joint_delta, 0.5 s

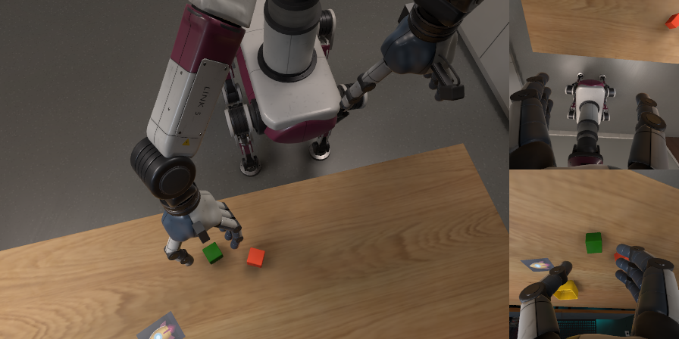R joints 124 -7 -33 85 -107 42 6, 659 -354 77, 32 11 -94, -32 95 0, 67, tips 0 -44 145, 23 41 147, 0 41 147, -23 41 147. L joints 131 9 67 83 127 80 -26, 531 -7 272, 0 0 -100, 0 -100 0, 126, tips 0 76 145, 23 -74 147, 0 -74 147, -23 -74 147. Torso joints 197. Camera 826 -307 806, -37 9 -92, 24 97 0

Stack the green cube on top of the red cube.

R461516523488536463462489t500505500i500495500m500495500r500495500 L500500500501500500500500
